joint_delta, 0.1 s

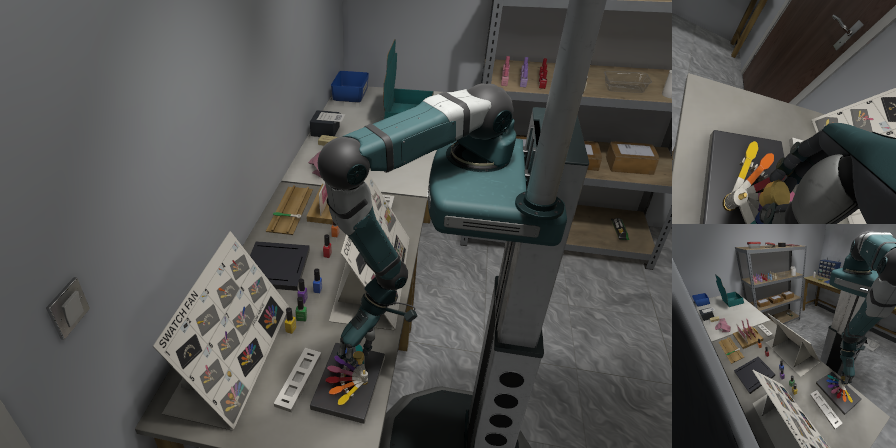R joints -43 87 119 -59 -3, 283 226 108, -3 -7 -100, 70 71 -7, 20, tips 15 29 124, 24 64 125, 6 64 125. Torso joints 993. Base. Camera 105 1110 1193, 20 -77 -60, -97 -23 -3

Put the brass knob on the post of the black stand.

R479526485454434485t501519494i499491497m500490496 B500500500
